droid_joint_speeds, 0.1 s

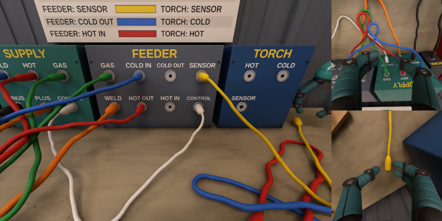R joints 92 80 -96 78 106 -59 -41, 554 -447 63, 20 5 -98, 56 81 16, 31, tips 0 -25 145, 12 24 147, -12 24 146. L joints 121 99 -92 128 106 -81 -48, 380 300 241, 21 -3 -98, 18 98 0, 34, tips 0 26 145, 12 -25 147, -12 -25 146. Torso joints 472. Base. Head 0 23. Camera 201 0 209, 92 0 -39, 0 -100 0

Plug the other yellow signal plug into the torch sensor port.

[-0.02, 0.00, 0.00, -0.01, 0.00, 0.01, -0.02, 0.75, 0.000, 0.000, 0.000, 0.000, 0.000, 0.000, 0.000, 0.000, 0.000, 0.00, 0.00, 0.00, 0.00, 0.00, 0.00, 0.00, 0.73, 0.000, 0.000, 0.000, 0.000, 0.000, 0.000, 0.000, 0.000, 0.000, 0.000, 0.000, 0.000, 0.00, 0.00, 0.00]
